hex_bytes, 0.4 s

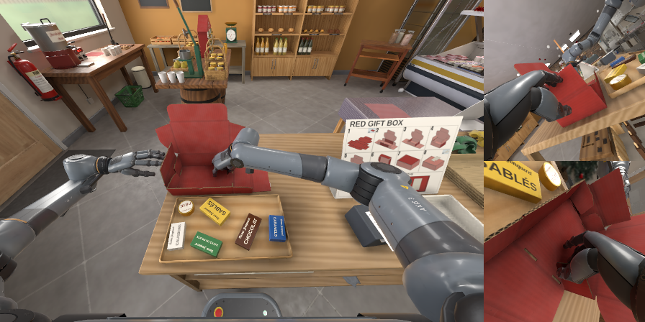R -63 533 460, 11 93 35, -99 14 -6, 24, tips 17 36 124, 29 105 123, 6 49 114, -15 79 121. L -347 479 405, 66 73 16, -71 68 -17, 68, tips 17 -38 124, 31 -120 117, 6 -125 120, -19 -121 116. Base. Head 0 46. Camera 1381, 0 72 70, 100 0 0

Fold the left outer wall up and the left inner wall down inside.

800800800800800800E6280080080080080080080080080080080080081578A8897CC84884B4F780080080080080080080084C833800800800800800800800800
